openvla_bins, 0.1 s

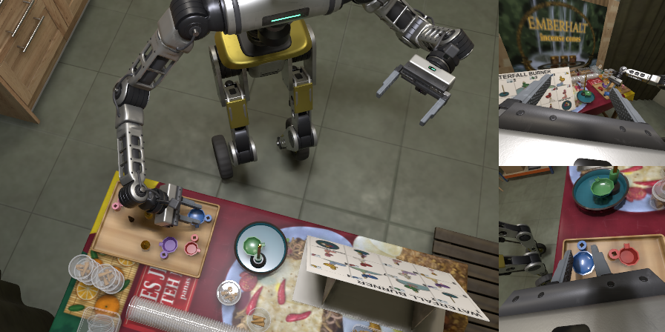R -154 139 1332, 70 31 64, -7 92 -37, 34. L 356 -140 1075, -68 72 -16, -71 -59 38, 110. Camera 2070, 0 -38 -93

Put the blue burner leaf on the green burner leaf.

134 131 133 128 128 128 80 128 128 128 128 128 128 255
